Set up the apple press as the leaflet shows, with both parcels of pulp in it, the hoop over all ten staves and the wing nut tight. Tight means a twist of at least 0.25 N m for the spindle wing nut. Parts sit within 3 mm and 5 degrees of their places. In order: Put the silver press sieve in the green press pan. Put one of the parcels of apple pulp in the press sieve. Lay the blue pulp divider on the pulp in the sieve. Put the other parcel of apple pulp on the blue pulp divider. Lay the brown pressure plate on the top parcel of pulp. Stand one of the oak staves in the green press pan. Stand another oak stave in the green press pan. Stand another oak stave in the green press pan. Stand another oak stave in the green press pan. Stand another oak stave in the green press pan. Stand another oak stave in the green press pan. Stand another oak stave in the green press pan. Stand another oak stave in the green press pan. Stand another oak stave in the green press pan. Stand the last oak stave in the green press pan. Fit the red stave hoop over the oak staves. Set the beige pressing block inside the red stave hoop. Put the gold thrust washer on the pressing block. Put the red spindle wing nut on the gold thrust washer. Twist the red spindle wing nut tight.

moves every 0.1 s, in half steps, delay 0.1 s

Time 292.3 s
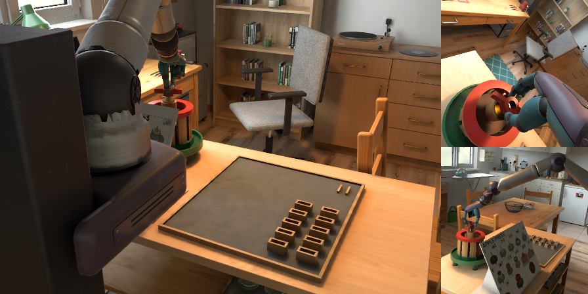C524 R459604592502600499511501599025t514526624i524567625m506565625r490542556l478541551e463512485

R502498496501552498500
R502498496500552500500
R502498496500550500500
R502498496501550498500
R500498496501550498500
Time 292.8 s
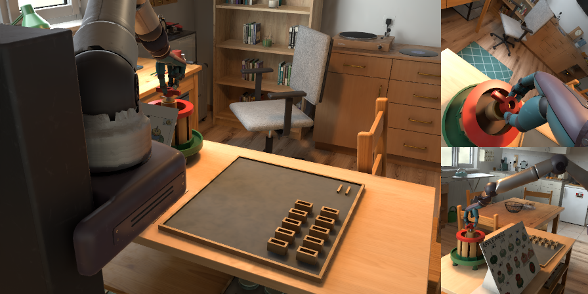C524 R459604591502600498542501591025t515526624i524567625m507565625r490543556l478542551e448514486

R500498496501550498500
R500498496500550500500
R500498496500548500500
R502498496500534500500
hold
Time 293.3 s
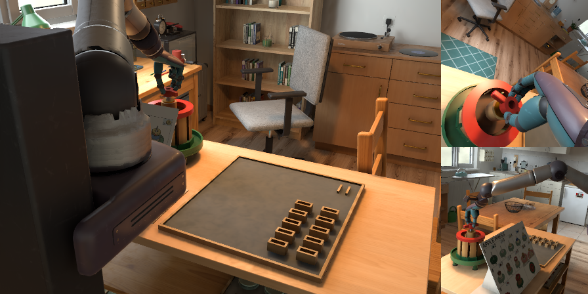C524 R459604591501600498574501567025t516525624i524567625m507565625r490543556l478542551e440521488

R502498496500508500500
hold
hold
hold
Rt501506499i500497500m500497499
Rt500499500i500499500m500499500
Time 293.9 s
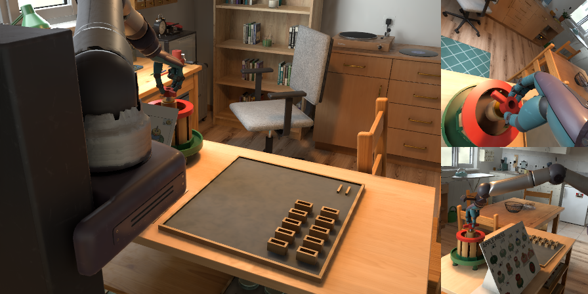C524 R459604591501600497579501561027t516525625i524567626m507565626r490543556l478542551e439524488

Rt500498500i500502500m500502500
Rt500496500i500504500m500504500
R499500497t500491500i500511500m500513500r500499502l500499501
Ri500509500m500511500r500498504l501498505
Rt500495500i500505500r500499503l500499503
Rt500499500r500499506l501498505
Rr500499505l501499504
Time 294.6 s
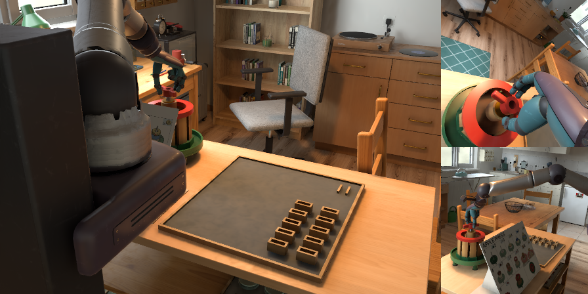C524 R459605591501600497580501561046t516516625i524577625m507577626r490541559l478541554e439525489

hold
R502486496r500500502l500500502
R502468496r500500502
R502454496l500500501
R502452496
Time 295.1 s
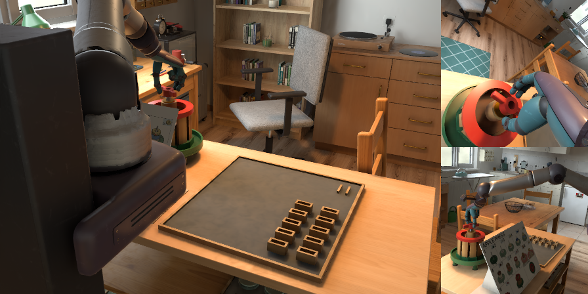C524 R459603591501600497579501561047t515516625i524577625m507578626r490540565l479539559e439524488

R502464494
R502478496
hold
hold
hold
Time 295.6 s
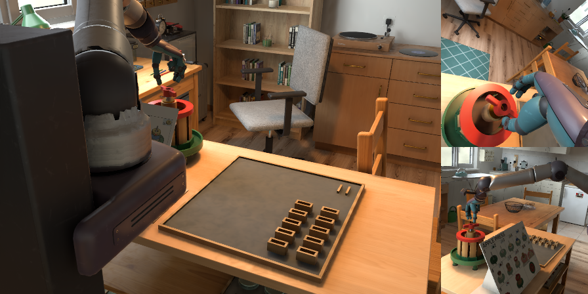C524 R459597591501600497579501561047t515516625i524577625m507578626r490540566l479539559e439520487

hold
hold
R502498494
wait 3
Rt500501500i500501500
Rt515507500i500511500m500504501r500500501
Rt541528493i501531496m500518502r499500517l500499506
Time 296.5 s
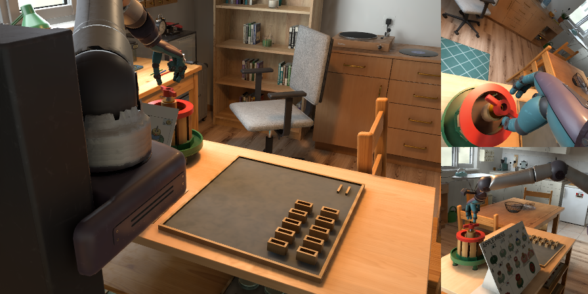C524 R459597591501600497579501561046t516516625i524578626m507578626r490540566l479539559e439520487

Rt552550477i502554481m499552494r496527548l496507530
Rt537565461i502549476m498559485r493578546l488541544
Rt504563455i501532479m498548480r493598516l479576524
Rt487542469i501514487r496578485l483570500
Rt490517488i500505495m499510491r500528486l493537489
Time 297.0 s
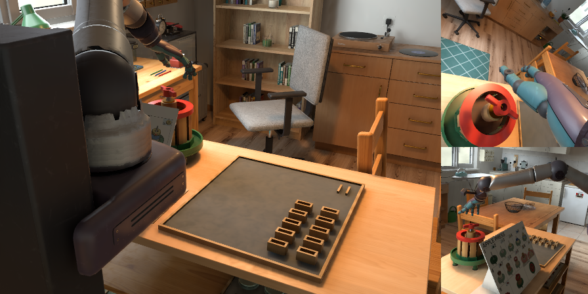C524 R459597591501600497579501561035t569591582i526638602m505644612r483624614l461594604e439520487

Rt495501501i497492508m499498501r500504497l499511492
Rt497486510i491461526m499457518r501475514l501497503
Rt488473513i491428528m500411503r503432511l507462512
Rt476461507i495421515m502406466r506408477l516429493
Rt467459496i499444501m503441454r506429452l516433468
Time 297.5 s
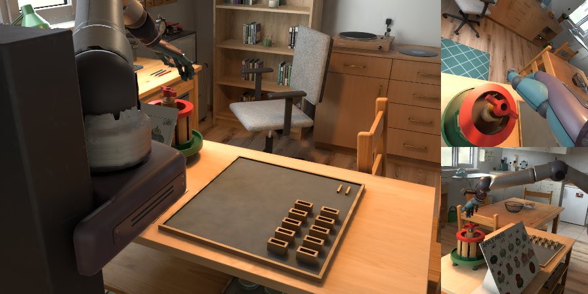C524 R459597591501600497579501561000t552583588i517590628m504580622r485591620l464592604e439520487

Rt474469492i500473496r503470453l507462459
Rt486483494i500496499l505491472
Rt495495496i500497499m500499494r501500492
R503498497t498498498i500498500m500500495l501500495
R514502493502500501500t498498499i500496499m500500496l501500498
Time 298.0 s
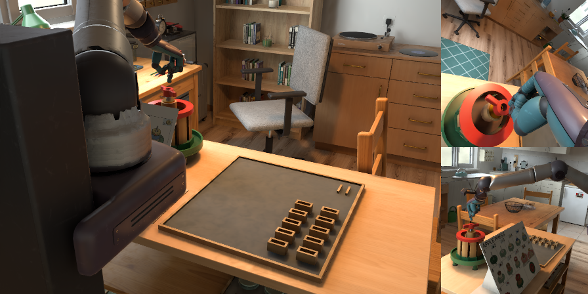C524 R459597591501600497579501561000t523546581i517550625m506543577r490540567l477538561e439520487

R526508489
R542518487504500502500
R549528486504500502500
R539538488
R523542490
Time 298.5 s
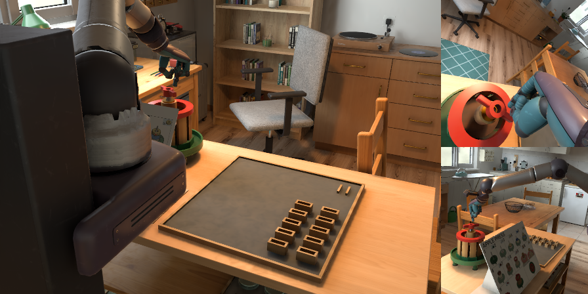C524 R466600590500600499579500561000t521544581i517548624m506543575r490540566l478538560e441518487

R509532484502496501500
R499516476502494501500
R488502465502490501500
R476498458500488500500
R460498460500486500500
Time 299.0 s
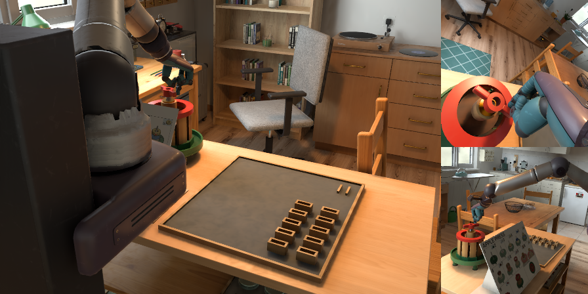C524 R466605586500600500577500564000t521544581i517548625m506543575r490540566l478538560e441516486

R445500466500484500500
R434498486500484500500
R433498505500482500500
R440500530500482500500
R451500545500482500500i500497499
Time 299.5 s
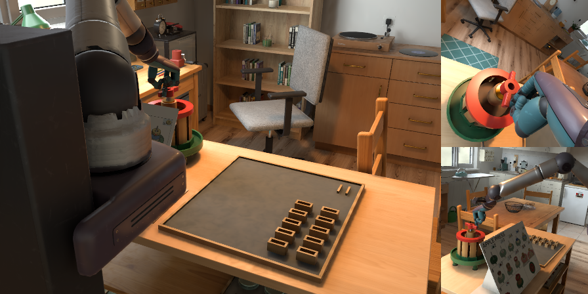C524 R455605583500600500569500572000t521544581i517549625m506543575r490540566l478538560e435511482

R469500559500482500500
R491500565500482500500
R515500564500482500500
R537498558502482501500i500501500
R556498542502482501500
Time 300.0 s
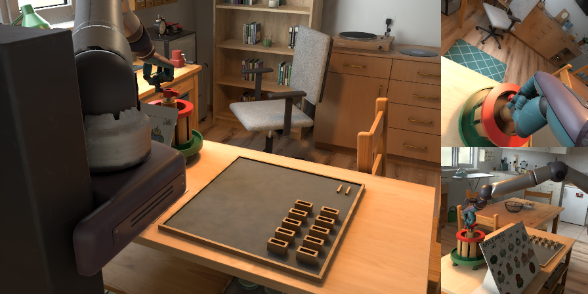C524 R451606595501600499559500580000t521544581i518545624m506543575r490540566l478538560e439521487

R567498525502482501500
R573498502502482501500i500502501
R571500479500482500500
R560498460500482500500
R547498444500482500500i499502501
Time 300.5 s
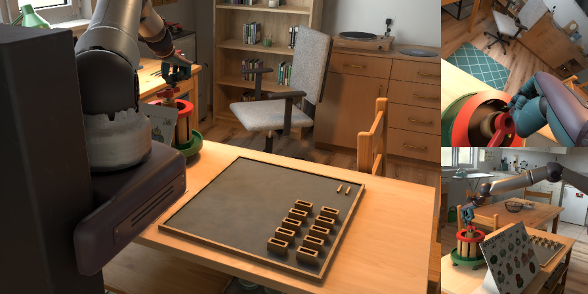C524 R464606598500600500548500588000t521544581i518545624m506543575r490540566l478538560e450523490

R524498432500484500500i499503501
R504498426500482500500i499503501
R479500429500482500500
R460500438500482500500
R444500458500482500500i500499499
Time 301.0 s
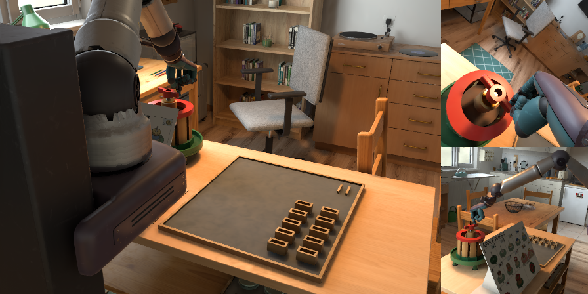C524 R467606586501600500537500593000t521544581i517551626m506543575r490540566l478538560e454508484

R434500475499482502500i500497499
R431500500499482502500i500498499
R435498521499482502500i499500500
R447498541500482500500i499500500
R460500555500482500500i500501500
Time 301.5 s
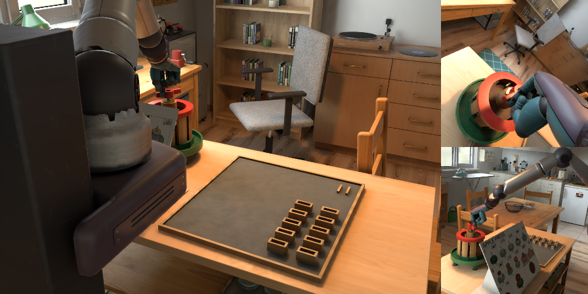C524 R455606583500600500526500597000t521544581i517550625m506543575r490540566l478538560e451505482

R484500565500482500500i500499500
R508500566500482500500i500499500
R531498560502482501500
R549498548502482501500i500498499
R565498531502482501500
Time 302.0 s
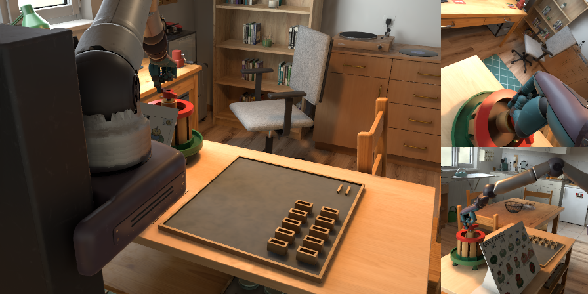C524 R451607596501600499513501599000t521544581i517547624m506543575r490540566l478538560e457517488

R573498511502484501500
R572498488502484501500i499502501
R565498468500484500500i499503501
R549498455500484500500
R533498451500486500500i500499499
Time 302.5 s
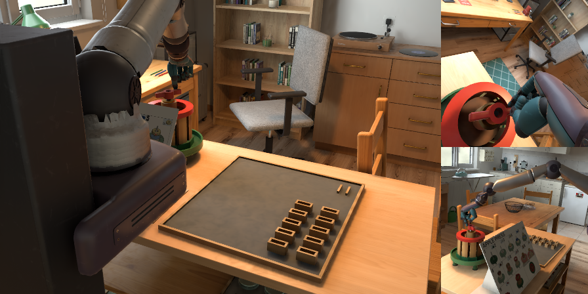C524 R466607598501600500500500600000t521544581i517547624m506543575r490540566l478538560e470521488

R516500455500488500500i500501500
R505500461500490500500i500501500
R500500468500492500500
R499498476
R499498482i499502500
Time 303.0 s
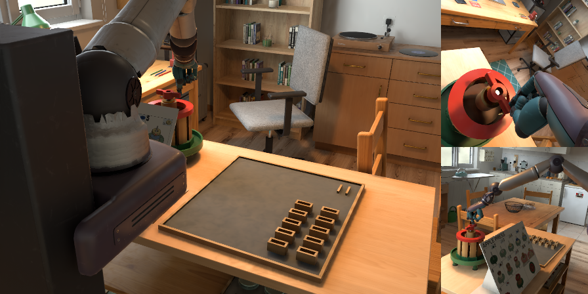C524 R469607591501600500492500600000t521544580i518546624m506543575r490540566l478538560e477515484

hold
hold
hold
R496498488i499502501
R492498477
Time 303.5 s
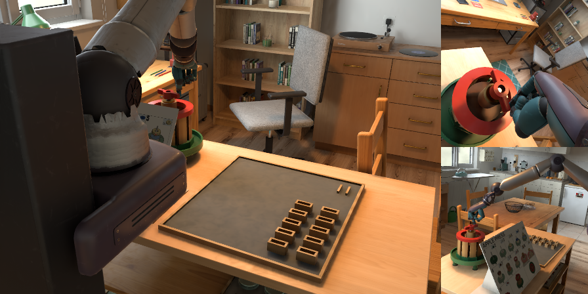C524 R469607589501600500491500600000t521544580i517546624m506543575r490540566l478538560e478513483

R481498466i499503501
R470498462
R453498466
R442500474
R434500492i500498499
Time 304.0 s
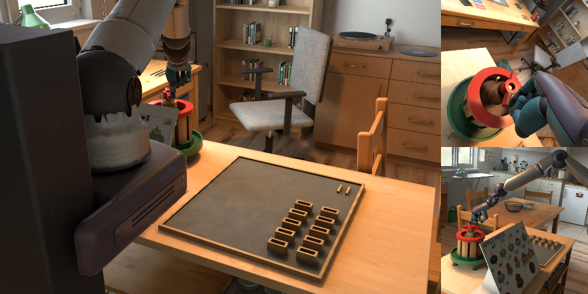C524 R464607583501600500491500600000t521544581i517550625m506543575r490540566l478538560e475508481

R433500509e462512515
R441498532e468530521
R456498549e475548529
R475500561i499502501e483562532
R495500565e493574534
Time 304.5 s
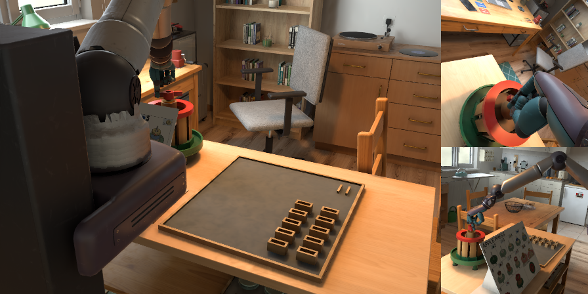C524 R451607588501600500491500600000t521544580i518545624m506543575r490540566l478538560e467510484

R518500561e503576529
R538498555i499504501e512574524
R558498539e522560515
R567498521i499505501e531542508
R570498498i499505502e539516499
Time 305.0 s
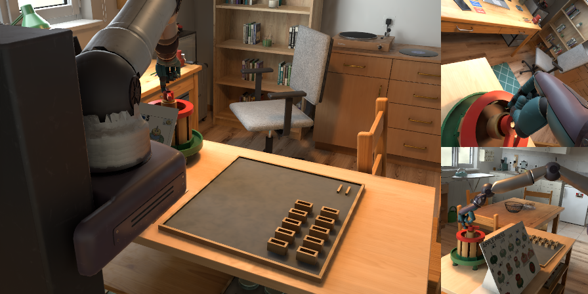C524 R456608600501600500491500600000t521544581i517547624m506543575r490540566l478538560e468524489

R569498479i499506502e546490488
R558500459i500501500e545466480
R545498443i500496499e539448473
R524498432i501493498e527438470
R502498427i500496499e515436469
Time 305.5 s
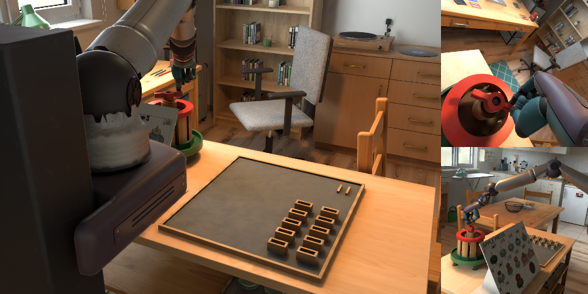C524 R468608594501600500491500600000t521544581i517552626m506543575r490540566l478538560e477521486

R479500431i500498499e495440474
R460500440i500498499e479450483
R444500458e463464491
R434500475i501495498e454480501
R432500498e451498510
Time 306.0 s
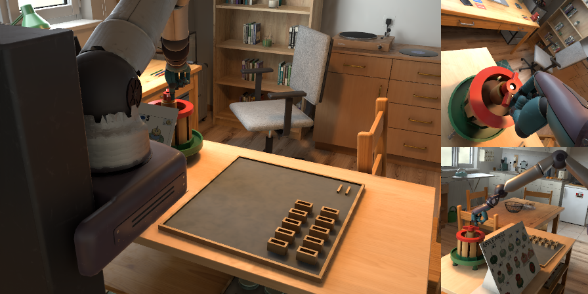C524 R462608583501600500491500600000t521544581i517549625m506543575r490540566l478538560e475508481

R434500518e451516519
R447500539i500498499e459536526
R460500555e470554531
R482498564i500498500e485566533
R503498566e495576533
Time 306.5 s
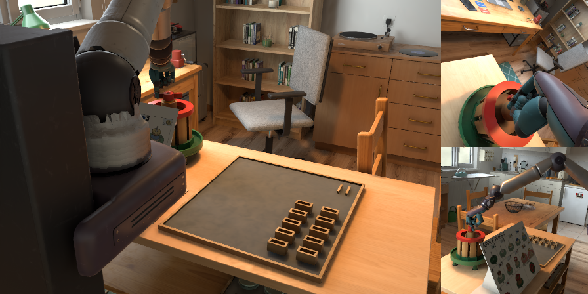C524 R451609589501600500491500600000t521544581i518543622m506543575r490540566l478538560e466511485

R527498561i500497499e508576527
R547498549i500499499e517572522
R561498531e527554513
R571498512e534532505
R568498493i500502501e536506495
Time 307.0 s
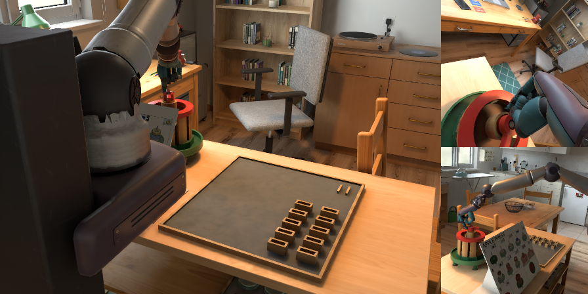C524 R457609600501600500491500600000t521544580i519540621m506543575r490540566l478538560e468525490

R561498477
R546498467
R533500462
R522498462
R515500463i500497499
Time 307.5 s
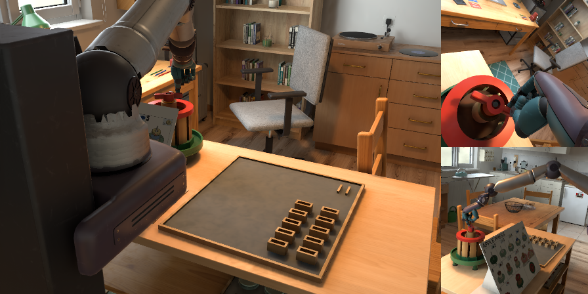C524 R467609597501600500491500600000t521544581i518544623m506543575r490540566l478538560e475522487

R509500467
R506502470
R503502471i501493497
R502502475i501491496
R501502477i502488495
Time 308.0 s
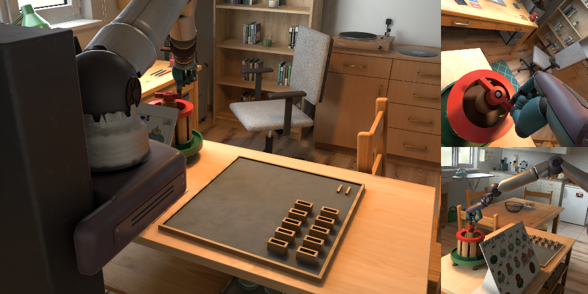C524 R468608592500600501491499600000t521544581i517553626m506543575r490540566l478538560e477516485

R502504479i503482494
Ri503482494
Ri504480493
Ri503480492
R502506486497498501500
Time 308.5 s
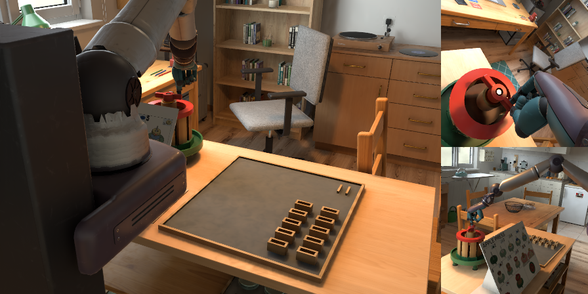C524 R469608590501600501492499600000t521544581i520554626m506543575r490540566l478538560e478514484

Ri497481492
R492504484i493487494
Ri496487494
Ri502485494
R500504489
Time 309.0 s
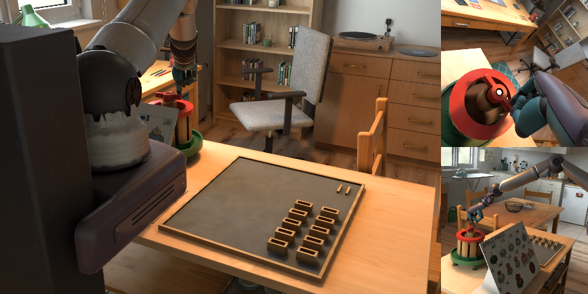C524 R468608590500600501491499600000t521544581i516552626m506543575r490540566l478538560e478514484

R502504501i504481492
R501504513i505480492
R500502522i505480492
R496492520
R495474513i504486493
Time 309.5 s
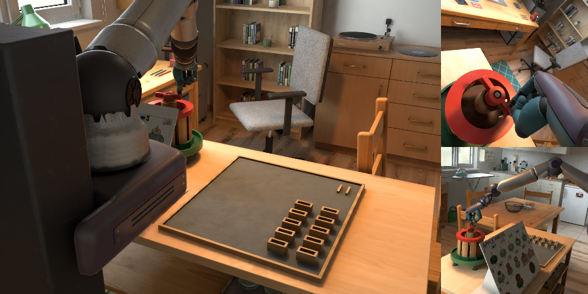C524 R469609593500600500491500600000t521543580i518543623m506543575r490540566l478538560e478518485

R495452502i504488494
R497434490i504490495
R498426469i500499500
R497424443i499505502
R495426418i499504502
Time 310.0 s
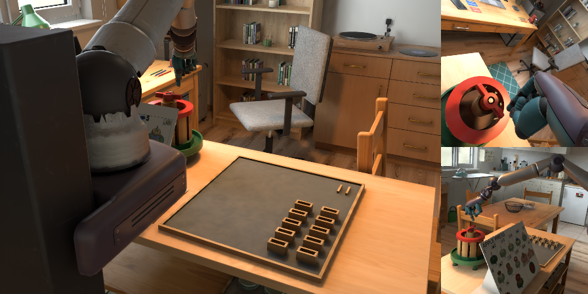C524 R468600593500600500491500600000t521542581i519539621m506543575r490540566l478538560e477513483

R495430401i499503501
R495436396i500502501
R494442403i499504501
R495452418
R496466442
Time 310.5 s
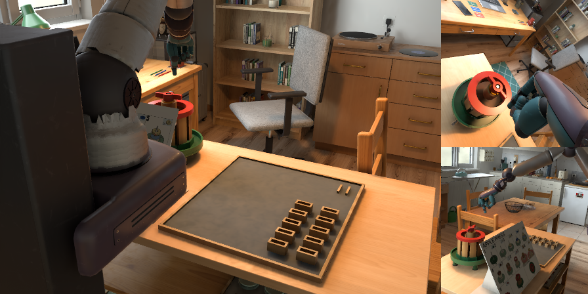C524 R467585573500600501491499600000t521544580i518546624m506543575r490540566l478538560e478492469

R498480462
R499490480i500502501
hold
hold
R502498496
hold
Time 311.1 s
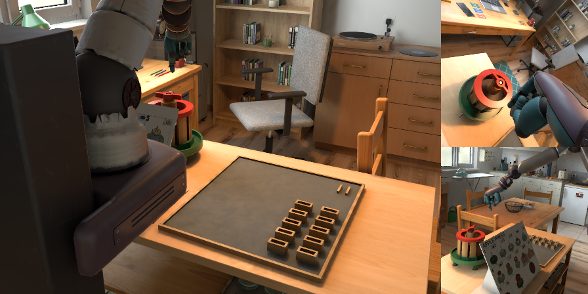C524 R466582567500600500491500600000t521544581i518547624m506543575r490540566l478538560e477486463

Ri500501500
Rt500501506i499508502m500500503
Rt498493527i499522505m499501518r499499511l500499504
Rt496471542i499542504m498520540r498507536l500500524
Rt495452536i502552498m498554545r497541554l497522545
Rt496451517i504538496m499554531r497559544l492556541
Rt498472503i503520496r498554519l493560520
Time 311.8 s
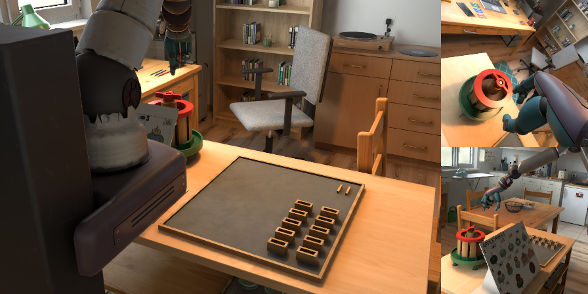C524 R466582567500600500491500600039t517520622i517585629m504562615r489547603l478538586e478486463

Rt499487498i502509498m500518500r501532501l497544497
Rt500495499m500510500r501515497l501516494
Rl501508496
Rm500503500r500503499
hold
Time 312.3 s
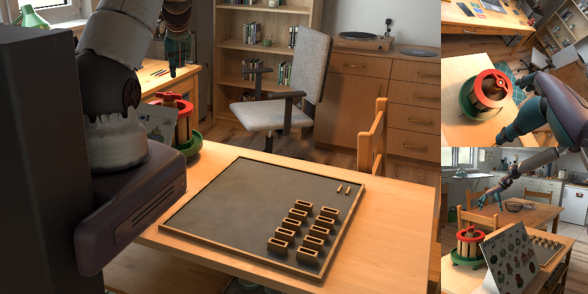C524 R466582567500600500491500600096t515489623i520605625m504606626r488606622l473599605e478486463

hold
hold
hold
hold
hold
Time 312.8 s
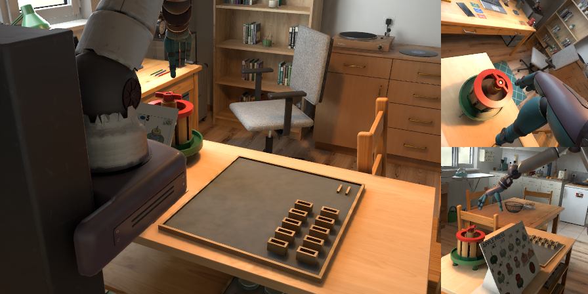C524 R466582567500600500491500600096t516488623i520604625m504607626r488607621l472604603e478486463

hold
hold
hold
hold
hold
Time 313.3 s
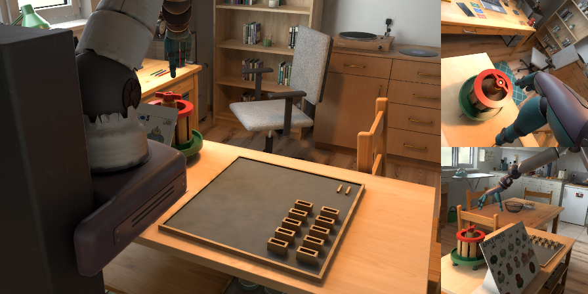C524 R466582567500600500491500600096t516488623i520604625m504607626r488607621l472604603e478486463

done
